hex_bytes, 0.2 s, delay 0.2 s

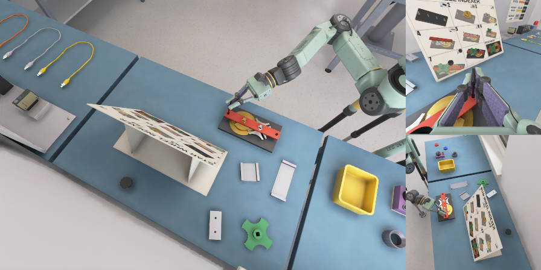R 122 668 423, -83 36 -42, -45 0 89, 4. Base. Camera 776, 2 92 40, 100 -2 0

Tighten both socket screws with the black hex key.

8267F87E78168047EBFF6800800800
